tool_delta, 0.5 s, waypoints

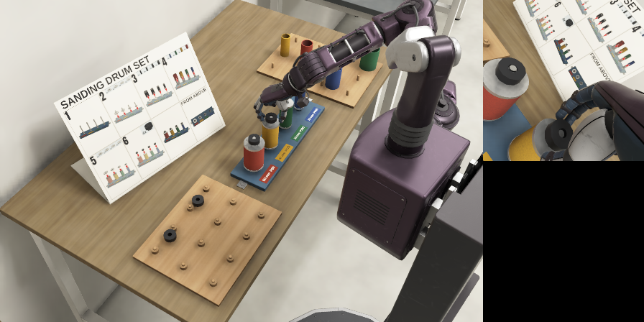R 77 988 1042, 1 100 0, -97 1 26, 38, tips 13 14 105, 20 64 105, 6 65 105, -8 34 55, -18 33 50. Base. Camera 1107, 0 74 67, 100 0 0

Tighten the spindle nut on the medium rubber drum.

R499501500499499423501t500500500i500500500m500500500l500500500 B500500500
